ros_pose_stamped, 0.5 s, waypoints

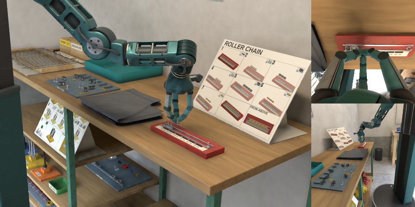R 299 -433 67, 0 0 -100, -79 -62 0, 2, tips 0 -9 152, 6 4 152, -10 6 152. Base. Camera -835 -966 551, 83 45 -33, 49 -87 3
pose: {position: {x: 0.2991, y: -0.4330, z: 0.0672}, orientation: {x: 0.899, y: -0.438, z: 0.002, w: 0.001}}
gripper: {position: 0.0019}
thumb: {thumb_x: 0.0000, thumb_y: -0.0091, thumb_z: 0.1518}
index: {index_x: 0.0065, index_y: 0.0037, index_z: 0.1519}
middle: {middle_x: -0.0097, middle_y: 0.0056, middle_z: 0.1521}
base: {forward: 0.0000, left: 0.0000, turn_left: 0.000}

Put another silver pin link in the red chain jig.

pose: {position: {x: 0.2988, y: -0.4337, z: 0.0557}, orientation: {x: 0.902, y: -0.428, z: 0.058, w: -0.002}}
gripper: {position: 0.0000}
thumb: {thumb_x: 0.0000, thumb_y: -0.0076, thumb_z: 0.1511}
index: {index_x: 0.0046, index_y: 0.0026, index_z: 0.1506}
middle: {middle_x: -0.0074, middle_y: 0.0042, middle_z: 0.1508}
